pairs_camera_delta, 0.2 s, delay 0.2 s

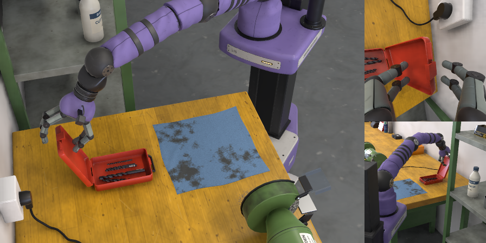R -323 50 1425, -48 78 41, -85 -30 -43, 67, tips 18 -41 144, 18 42 144, -18 42 144, -18 -42 144. Camera 1201, -1 -71 -71

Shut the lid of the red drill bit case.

position x=+9 y=+12 z=+14 rotation rx=-0.1 ry=-0.1 rz=+0.0 grip=-1 thumb thumb_x=+0 thumb_y=+0 thumb_z=+0 index index_x=+0 index_y=+0 index_z=+0 middle middle_x=+0 middle_y=-1 middle_z=+0 ring ring_x=+0 ring_y=+0 ring_z=+0
